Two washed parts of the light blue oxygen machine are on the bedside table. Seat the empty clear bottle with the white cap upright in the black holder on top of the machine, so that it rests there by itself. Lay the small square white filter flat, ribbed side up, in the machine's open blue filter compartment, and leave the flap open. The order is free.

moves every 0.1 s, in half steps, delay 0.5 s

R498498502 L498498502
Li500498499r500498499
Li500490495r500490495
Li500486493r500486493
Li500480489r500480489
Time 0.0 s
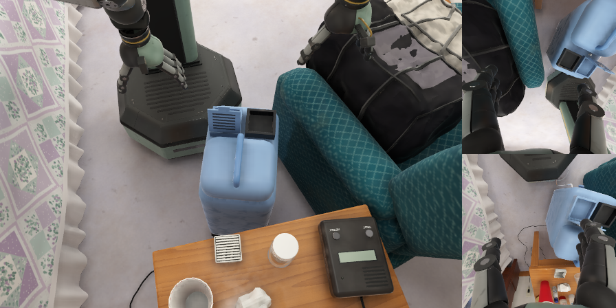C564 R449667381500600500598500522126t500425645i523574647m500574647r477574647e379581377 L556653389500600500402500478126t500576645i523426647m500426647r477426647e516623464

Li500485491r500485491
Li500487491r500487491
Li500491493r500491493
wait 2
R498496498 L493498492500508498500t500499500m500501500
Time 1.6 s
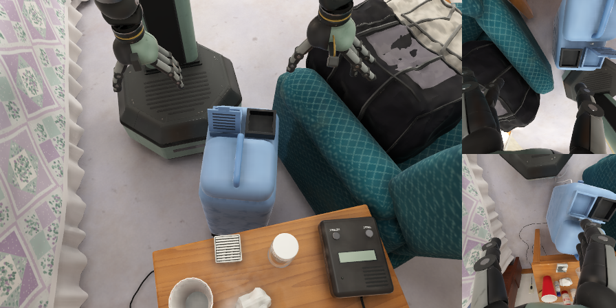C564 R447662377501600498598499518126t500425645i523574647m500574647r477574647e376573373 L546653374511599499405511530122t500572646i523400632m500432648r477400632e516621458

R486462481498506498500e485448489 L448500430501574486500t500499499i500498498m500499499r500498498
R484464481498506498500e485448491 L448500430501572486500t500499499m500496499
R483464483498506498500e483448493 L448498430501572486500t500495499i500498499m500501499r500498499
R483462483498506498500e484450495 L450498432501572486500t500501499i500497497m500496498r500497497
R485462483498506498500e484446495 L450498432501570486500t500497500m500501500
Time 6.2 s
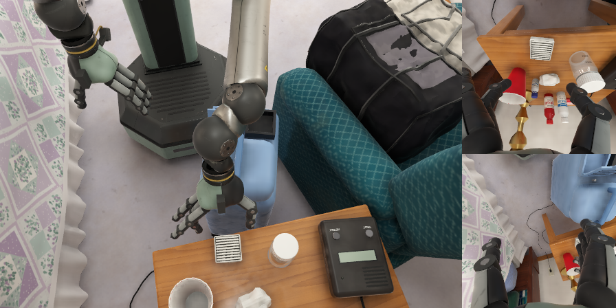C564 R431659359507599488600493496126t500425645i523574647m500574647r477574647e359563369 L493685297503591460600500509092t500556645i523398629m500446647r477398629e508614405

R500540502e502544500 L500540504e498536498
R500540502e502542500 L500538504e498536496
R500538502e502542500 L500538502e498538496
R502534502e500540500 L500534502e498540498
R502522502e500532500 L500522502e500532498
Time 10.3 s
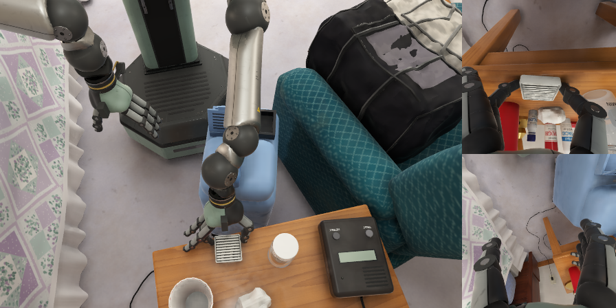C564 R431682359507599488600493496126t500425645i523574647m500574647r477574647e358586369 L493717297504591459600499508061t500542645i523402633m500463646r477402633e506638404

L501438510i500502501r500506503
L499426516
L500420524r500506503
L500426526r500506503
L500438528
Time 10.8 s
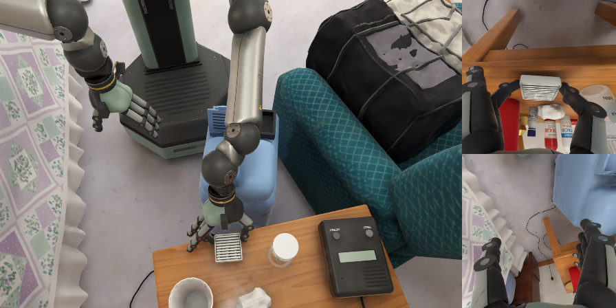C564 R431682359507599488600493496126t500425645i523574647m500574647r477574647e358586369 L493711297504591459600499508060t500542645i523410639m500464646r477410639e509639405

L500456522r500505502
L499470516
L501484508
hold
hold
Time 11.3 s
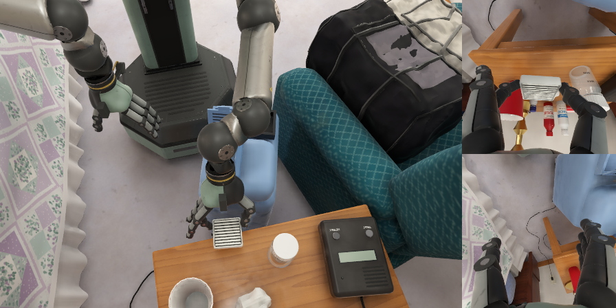C564 R431682359507599488600493496126t500425645i523574647m500574647r477574647e358586369 L493692303504591459600499508060t500542645i523416643m500464646r477419644e513643408

hold
hold
hold
Le509486493
Le521472486
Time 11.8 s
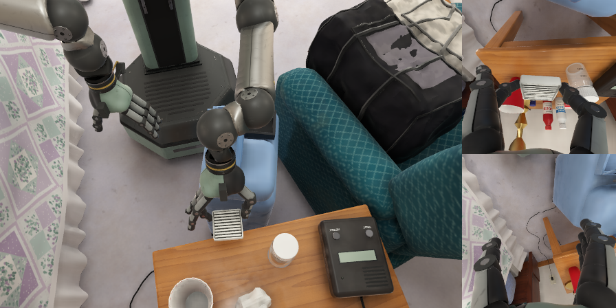C564 R431682359507599488600493496126t500425645i523574647m500574647r477574647e359586369 L493688304504591459600499508060t500542645i523416643m500464646r477423645e512643408

Le527462482
Le527460482
Le525460484
Le521460484
Le519460484
Le517460487
Le515458487
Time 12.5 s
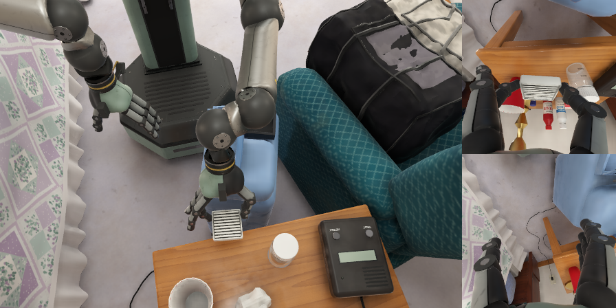C564 R431682359507599488600493496126t500425645i523574647m500574647r477574647e358586369 L493688304504591459600499508060t500542645i523416643m500464646r477423645e517637405

Le511458487
Le511460487
Le507460487
Le505460490
Le503458490
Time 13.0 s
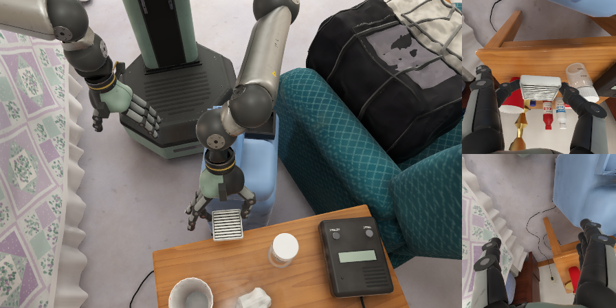C564 R431682359507599488600493496126t500425645i523574647m500574647r477574647e358586369 L493688304504591459600499508060t500542645i523416643m500464646r477423645e522627402

Le501458490
Le499458490
Le497458490
Le493460491
Le491460493
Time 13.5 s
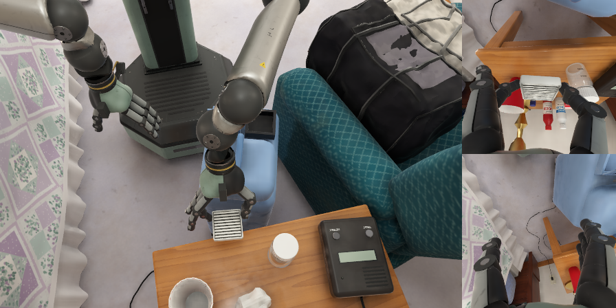C564 R431682359507599488600493496126t500425645i523574647m500574647r477574647e358586369 L493688304504591459600499508060t500542645i523416643m500464646r477423645e525616399

L499492510e498466496
L500486524502502502500e512480501
L499478544504502502500e531486510
L501472564508504499500
L500466580508504499500e548474520
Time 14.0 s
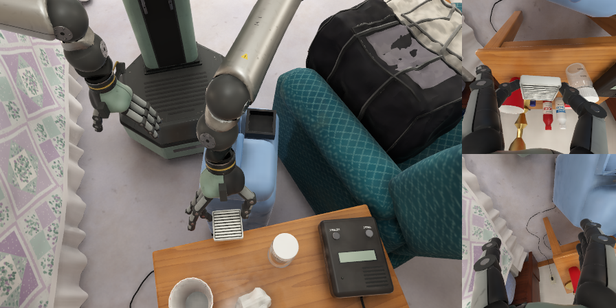C564 R431682359507599488600493496126t500425645i523574647m500574647r477574647e358586369 L493688304504591459600499508060t500542645i523416643m500464646r477423645e526604397

L500466596510504499500e554472526
L500472604512504499500e552480528
L500478604512504501500e544482527
Re504504500 L500486604512506501500e538466525
L500490606512506499500e530452524
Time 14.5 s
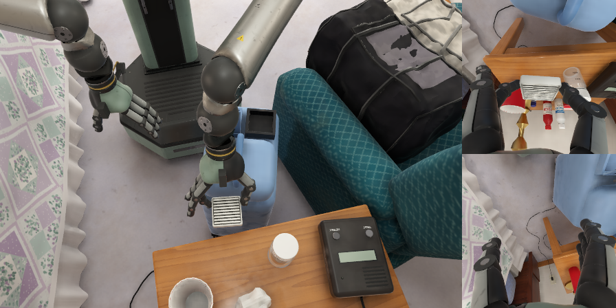C564 R431682359507599488600493496126t500425645i523574647m500574647r477574647e358586369 L493683315503593462600499506060t500542645i523416643m500464646r477423645e536598401

L501492608512504499500e528464524
L499496608514504499500e526472522
L498496606514506501500e522470522
L497496609512506501500e520464523
L497498609512504499500e516468519
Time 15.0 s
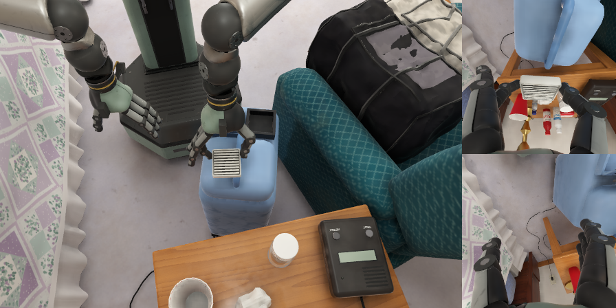C564 R432682359506599488600493496126t500425645i523574647m500574647r477574647e358586369 L493678344501596471600499501060t500542645i523416643m500464646r477423645e548588409

L499500608512504499500e515482517
L500510602512504499500e517500517
L500518596510504501500e513510513
L498532574510504499500
L498546546508504499500
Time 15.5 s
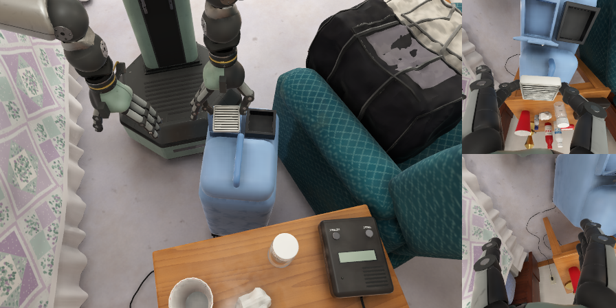C564 R432682359507599488600493496126t500425645i523574647m500574647r477574647e359585369 L493677374501598481600499497060t500542645i523416643m500464646r477423645e555579415

L498562520506502500500
L498570498504502500500
L497574486504502502500
L497572482504502502500
L499560484
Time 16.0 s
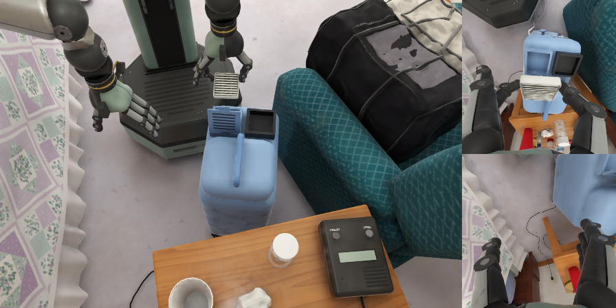C564 R432682359507599487600493496126t500425645i523574647m500574647r477574647e359586369 L493683398501600491600499493060t500542645i523416643m500464646r477423645e557583417

L499544488
L499526492500500500500
hold
L498500502
hold
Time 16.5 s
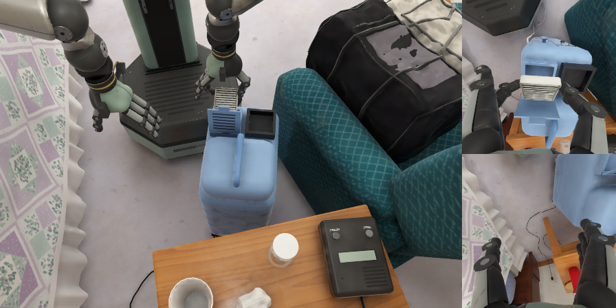C564 R432682359506599488600493496126t500425645i523574647m500574647r477574647e359586369 L492702396500600495600500491060t500542645i523416643m500464646r477423645e555597414

hold
hold
hold
L500498500
hold
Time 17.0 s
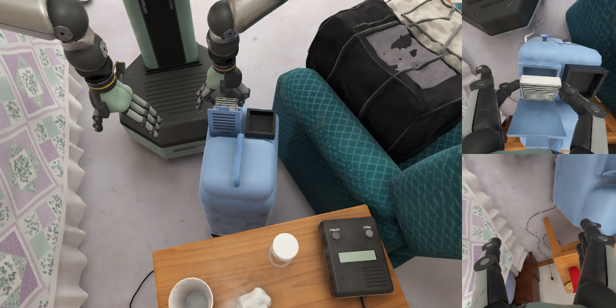C564 R432682359507599487600493496126t500425645i523574647m500574647r477574647e359586369 L492707395500600495600500491060t500542645i523416643m500464646r477423645e554599413

hold
L498500500
hold
L500500500
L500508494
L499518488498502500500
L497524488
L497524490
L500522496
L500520498
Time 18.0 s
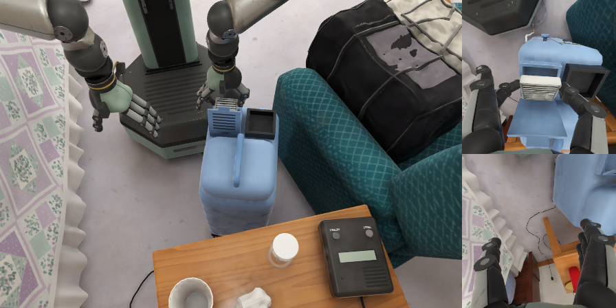C564 R432682359507599487600493496126t500425645i523574647m500574647r477574647e359586369 L492708394500600495600500491060t500542645i523416643m500464646r477423645e554600413

L500518500
L498516502
L498510502
hold
L500504500500502498500
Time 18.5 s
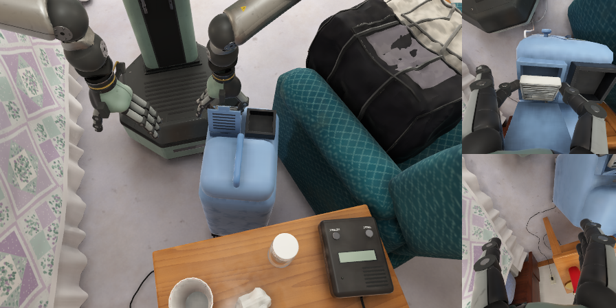C564 R432682359507599488600493496126t500425645i523574647m500574647r477574647e359586369 L492714391500600495600500490060t500542645i523416643m500464646r477423645e552603412

hold
hold
Lt500489499i500496498m500515498
L500506502t500496500i500499499m500505500
Lt500501500i500501500m500500501
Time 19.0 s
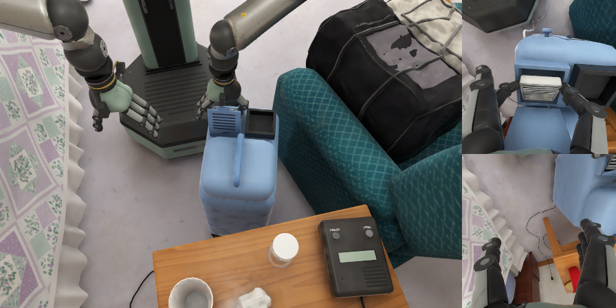C564 R432682359507599487600493496126t500425645i523574647m500574647r477574647e359586369 L491717391499600495599500490060t500542645i523416643m500464646r477423645e552606412

Li500501501m500499500
Lm500498500
Lt500499500
Lt500502500i500498499m500494501r500495498
Lt500506500i500492495m500488502r500489494
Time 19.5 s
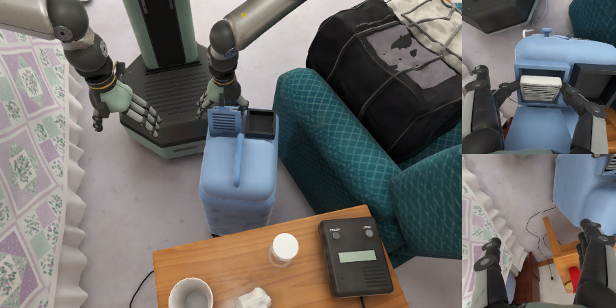C564 R432682359507599487600493496126t500425645i523574647m500574647r477574647e359586369 L491717391500600495599500489062t500544645i523416643m500464646r477423645e552606412

Lt500509500i500491494m500483502r500484491
Lt500509500i500488491m500480502r500484490
Lt500504500m500479501r500486491
Lt500499500i500496496m500481500r500491493
Lt500497500i500496497m500500499r500494495
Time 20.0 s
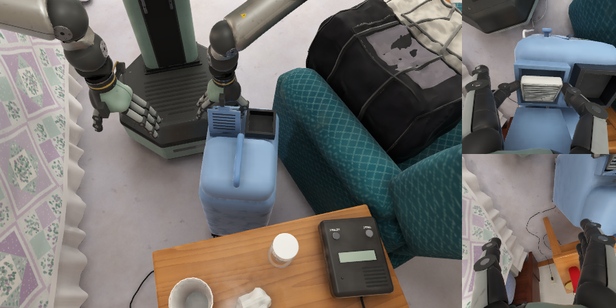C564 R432682359507599487600493496126t500425645i523574647m500574647r477574647e359586369 L491717391500600495599500489065t500547645i523413641m500464645r477418643e552606412

Li500496497m500507500
Lt500497500i500492493m500509500
Lt500497500i500496496
Lt500497500i500497497
L500490502t500497500
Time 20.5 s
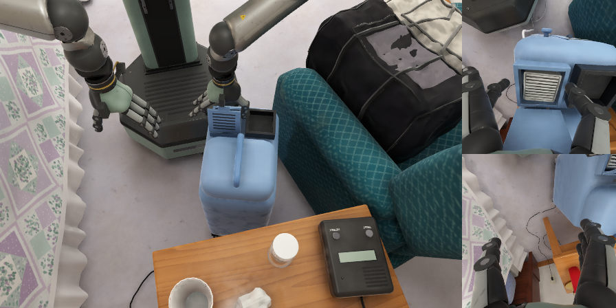C564 R431682359507599488600493496126t500425645i523574647m500574647r477574647e359586369 L491718391500600495599499489093t500553645i523404635m500442646r477399631e551606412

L500476506
L501454510498498500500
L501432514t500501500
L501414518496498500500t500501500
L502404522494496500500e517440515
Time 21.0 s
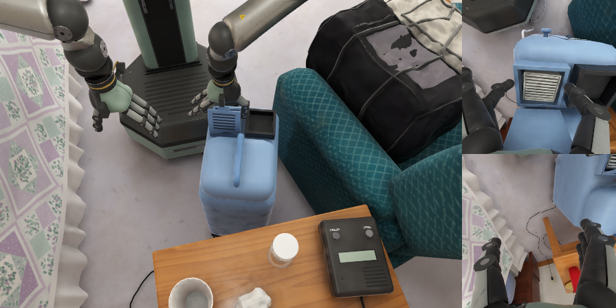C564 R432682359507599488600493496126t500425645i523574647m500574647r477574647e359586369 L491717391501600495599499489082t500551645i523398629m500451646r477398629e551606412

L503402516492496499500e513436515
Re500502500 L506410504492496499500e513442515
L511426481492494499500e515452517
L518444452490494499500e511464515
L525468430488494499500e509484513
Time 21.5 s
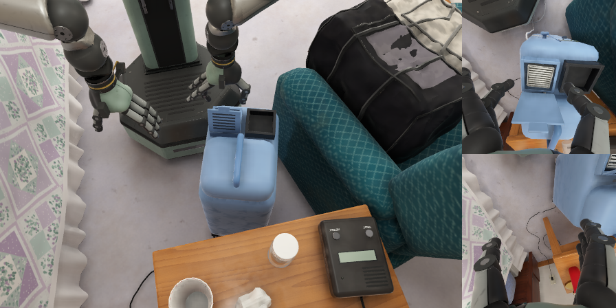C564 R432682359507599488600493496126t500425645i523574647m500574647r477574647e359586369 L492697395500600491600499491082t500551645i523398629m500451646r477398629e556594415

L529478409488494499500e507492508
L528486403488494501500e502498502
L528490401486494501500e498502498
L528492403486494499500t500501500m500499500e493504492
L528490401486494499500e491504489
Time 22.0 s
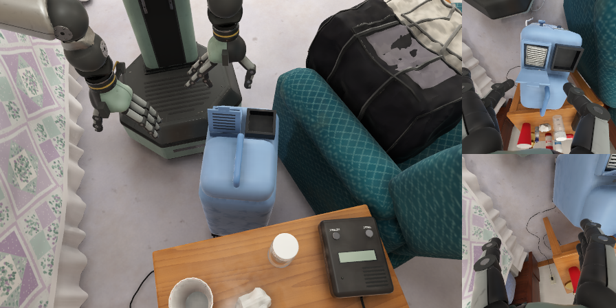C564 R432682359506599488600493496126t500425645i523574647m500574647r477574647e359586369 L496680386501598481600498496082t500551645i523398629m500451646r477398629e560583420

L530492401486494499500e489506487
L532496401486494499500t500501500e485508483
L530496401486494499500t500502500m500498500
L530496399486494499500
L528500401486496501500t500503500m500497500
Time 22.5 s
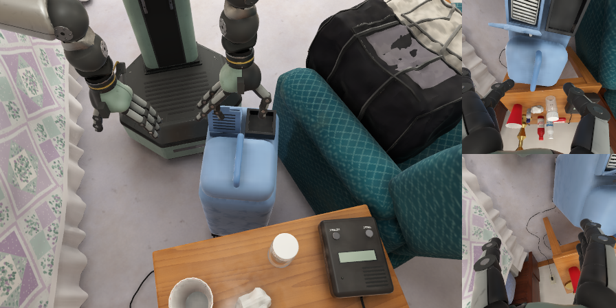C564 R432682359507599487600493496126t500425645i523574647m500574647r477574647e359586369 L503677361503596471600498502082t500551645i523398629m500451646r477398629e559582419

L530500401486494501500
L530500403488494499500t500503500m500498500e463512469
L530500399488494499500m500498500e455512465
L530504399486494499500t500502500m500498500e453522466
L529512405486494499500t500502500m500498500e449532464
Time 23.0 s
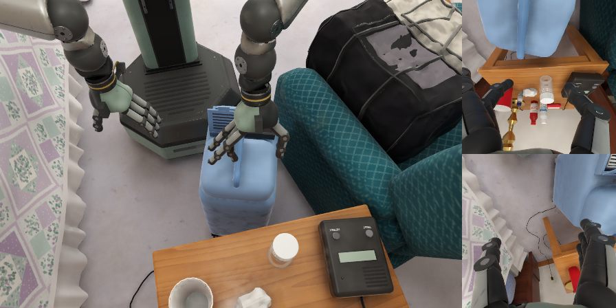C564 R432682359507599487600493496126t500425645i523574647m500574647r477574647e359586369 L512676333505592461600498508086t500552645i523398629m500449646r477398629e555584415

L525522414488496499500t500502500m500498500
L521528430488496499500
L516530447490496499500
L511524465494498500500
L505514482496500500500
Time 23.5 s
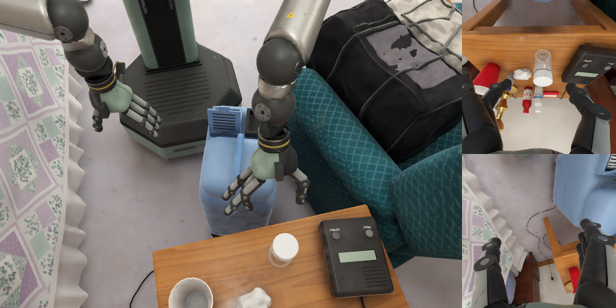C564 R432682359506599487600493496126t500425645i523574647m500574647r477574647e358586369 L522678303508586450599499514092t500555645i523398629m500446647r477398629e542590404

L502504494
hold
hold
hold
hold
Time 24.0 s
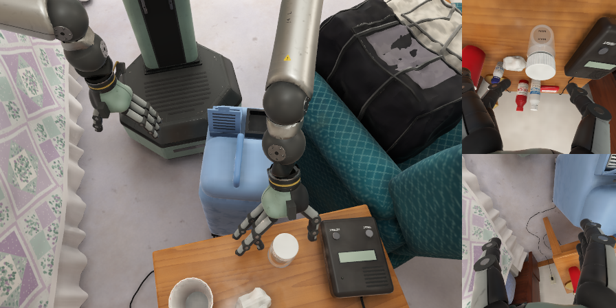C564 R432682359507599488600493496126t500425645i523574647m500574647r477574647e358586369 L526685289509583445599500516094t500557645i523398629m500445647r477398629e532599399

hold
L500498504
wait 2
L498498504
hold
L500500502t500498500m500502500
L500508502t500496500m500504500
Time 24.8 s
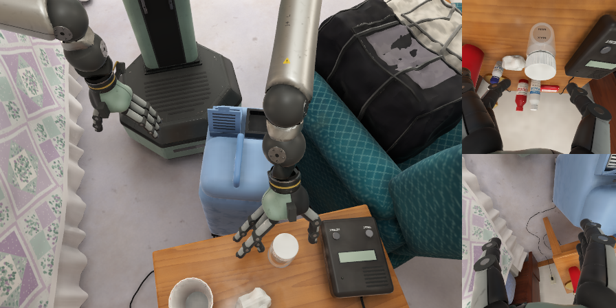C564 R432682359507599488600493496126t500425645i523574647m500574647r477574647e358586369 L526685289509583445599500516094t500557645i523398629m500445647r477398629e532599399

L498520502t500493501i500504503m500510501r500504503
L498528502t500498500i500499500m500502500r500499500
L498530502t500498500m500503500
L498526504t500499499m500503499
L498518504t500498500m500503500
L498508502500498500500t500497500
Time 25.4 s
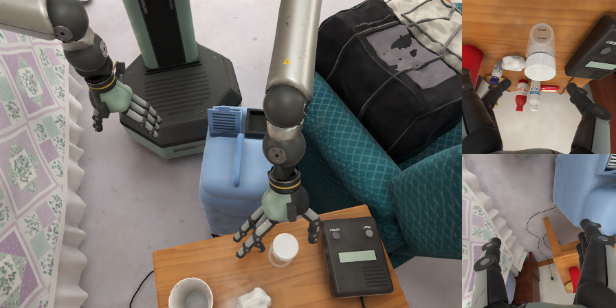C564 R432682359507599487600493496126t500425645i523574647m500574647r477574647e358586369 L526686289509583445599500516091t500555645i523398629m500446647r477398629e531600399

Lt500498500i500501501m500504500
Lt500494500i500504503m500511500r500503503
Lt500499500i500500501m500500499r500499500
Lt500499500m500497500
L500498504r500499499
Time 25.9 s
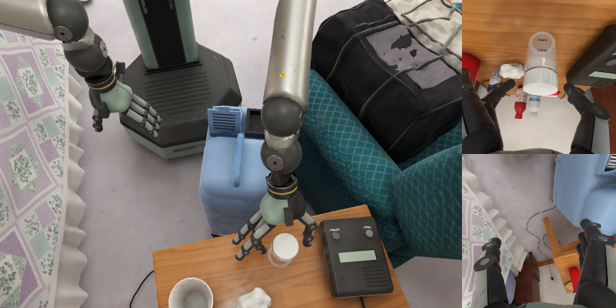C564 R432682359507599488600493496126t500425645i523574647m500574647r477574647e358586369 L526693289509583445599500516081t500551645i523397629m500453646r477398629e529605398

Lt500498500m500505501
Lt500495500m500505500
Lm500505500
Lm500505500
Lt500496500m500505500
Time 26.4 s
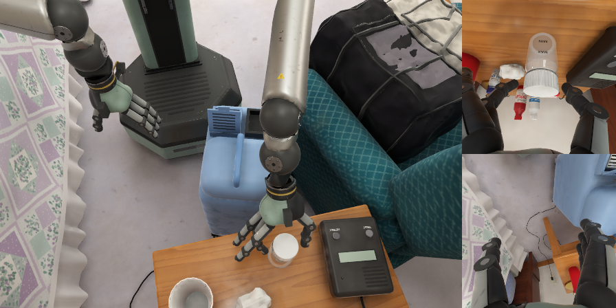C564 R432682359507599488600493496126t500425645i523574647m500574647r477574647e358586369 L526694289509583445599500517075t500548645i523398630m500455646r477398630e528605398

Lt500496500m500505500
Lt500496500m500505500
Lt500495500m500505500
Lm500505500
Lt500495500m500505500
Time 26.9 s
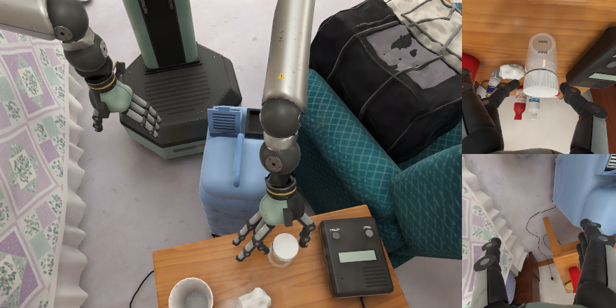C564 R432682359507599488600493496126t500425645i523574647m500574647r477574647e358586369 L526694289510583445599500517065t500544645i523398629m500461647r477399631e528605398

Lt500498499m500503499
Lt500493499i500503503m500511498r500501500
Lt500488498i500506505m500518495r500504503
Lt500487498m500521495r500506505
L500490502t500485497i500506505m500521494r500505504
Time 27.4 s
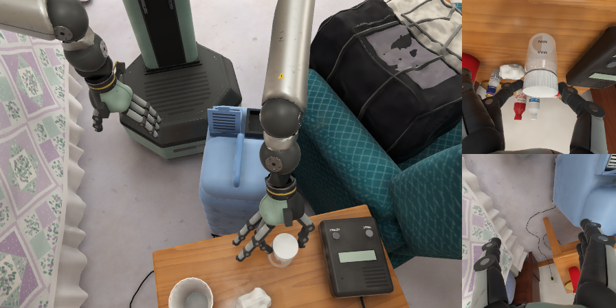C564 R432682359507599488600493496126t500425645i523574647m500574647r477574647e358586369 L526694289510583445599500517054t500539645i523398629m500467647r477399631e528605398

L500478502i500506505r500504503
L498464504i500507505
L497450508i500507505r500503502
L497434514i500506504e523456506
L496426522i500506503r500502501e529448512
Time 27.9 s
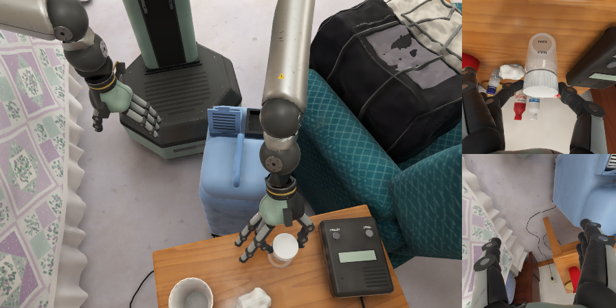C564 R432682359507599488600493496126t500425645i523574647m500574647r477574647e358586369 L526694289509583445599500517051t500538645i523404634m500469646r477407637e528605398

L494426527
L494436527i500503502r500502501
L494452523500500500500i500505502r500504502
L493468517
L495482510i500503501r500504502
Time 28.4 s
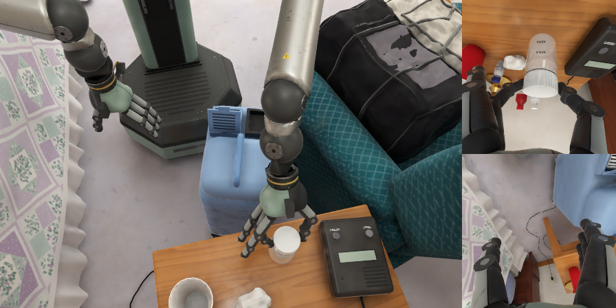C564 R432682359507599488600493496126t500425645i523574647m500574647r477574647e358586369 L525681291510583445599500517050t500537645i523412640m500469646r477411640e533598399

L496492506i500503501r500504502
hold
L500496502r500504502
hold
hold
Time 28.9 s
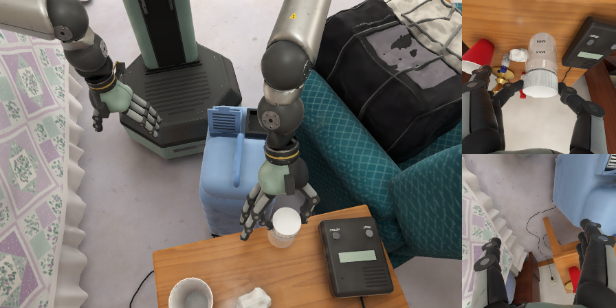C564 R432682359507599488600493496126t500425645i523574647m500574647r477574647e358586369 L523668296510583445599500517050t500537645i523420644m500469646r477416642e541587404

L499496516500504500500
L497494532500506500500
L498492554500508500500
L498492574500512500500e558486544
L497494593500516500500e567484557
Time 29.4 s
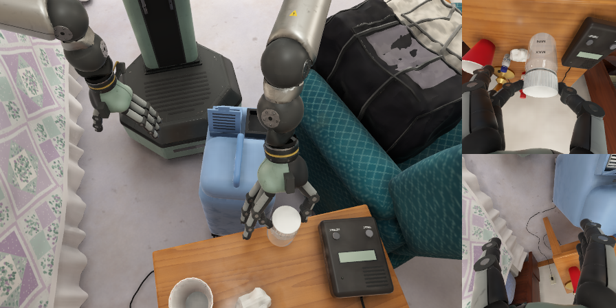C564 R432682359507599488600493496126t500425645i523574647m500574647r477574647e358586369 L523668296510583445599500517050t500537645i523422645m500469646r477420644e541587404

L494494599500520500500e565490563
L494498603500520500500e561496565
L494496603500520500500
L492498603502520500500
L492500605502520500500
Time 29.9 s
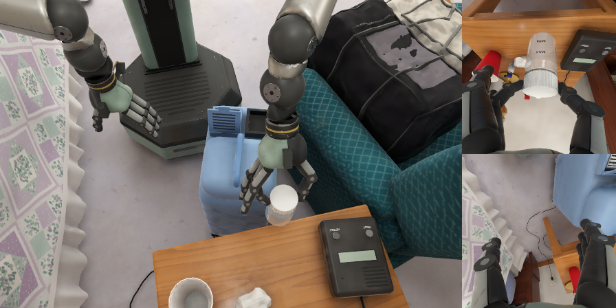C564 R432682359507599487600493496126t500425645i523574647m500574647r477574647e358585369 L523666312504583444600500507050t500537645i523422645m500469646r477420645e555584415

L494498601500520500500
L494498601502522502500e541504581
L494496601502522502500r500502500e535504582
L494496601500520500500e531512584
L494500603500520500500e527518588
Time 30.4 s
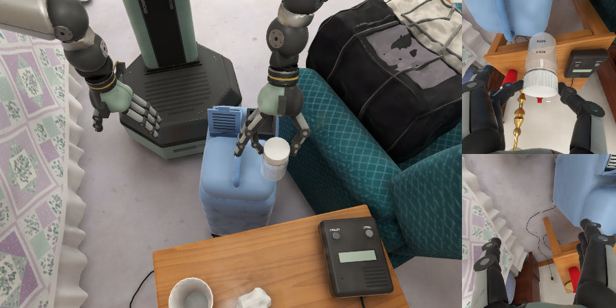C564 R432682359507599488600493496126t500425645i523574647m500574647r477574647e358586369 L520666340494583444599499488050t500537645i523422645m500469646r477420645e571584435

L494502599502520500500
L495514591502518500500
L496530575500516500500
L498550552500512500500
L499562532502506500500
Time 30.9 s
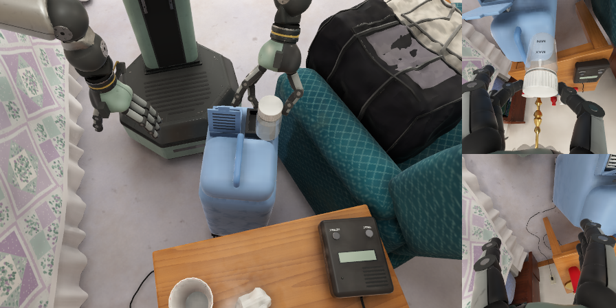C564 R432682359507599488600493496126t500425645i523574647m500574647r477574647e359585369 L519666368483582446595500469050t500537645i523422645m500469646r477423645e581587460

L499568516502504500500
L499566508
L498552504
L498532502
L498514502
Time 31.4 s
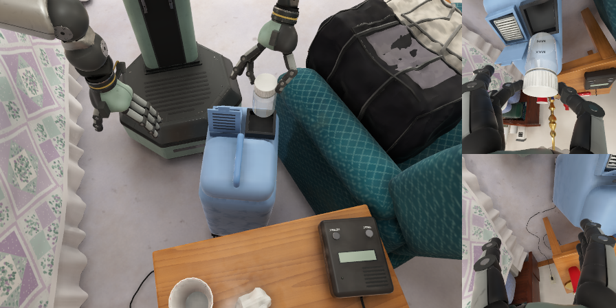C564 R432682359506599487600493496126t500425645i523574647m500574647r477574647e359586369 L518676386476583449590500457050t500537645i523422645m500469646r477422645e583593476

hold
hold
hold
hold
hold
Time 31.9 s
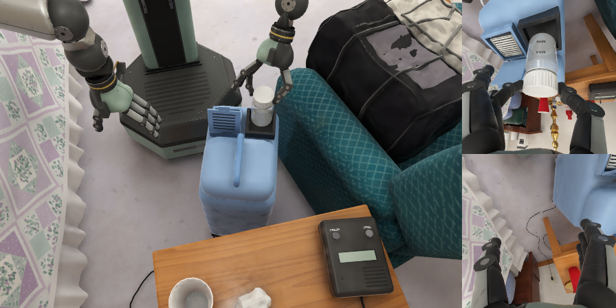C564 R432682359506599487600493496126t500425645i523574647m500574647r477574647e359585369 L518689387476583450590500456050t500537645i523422645m500469646r477422645e583597473

L498496500
hold
hold
L498498500
hold
hold
